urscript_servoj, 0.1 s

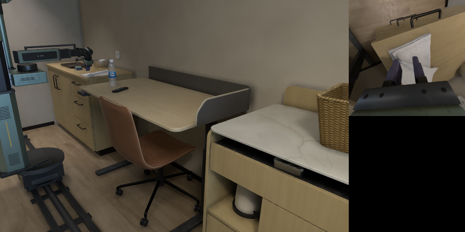R joints -9 75 75 24 -86 10, 597 159 510, 1 42 -91, 3 91 42, 28. Torso joints 641. Base. Camera -420 -2339 915, 61 72 -33, 76 -65 0
servoj([-0.1511, 0.075, 0.075, 0.4251, -1.4944, 0.1665])
rq_move(179)
set_torso([0.641])
set_base([0.000, 0.000, 0.0000])

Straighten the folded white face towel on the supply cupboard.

servoj([-0.1580, 0.077, 0.077, 0.4183, -1.4940, 0.1690])
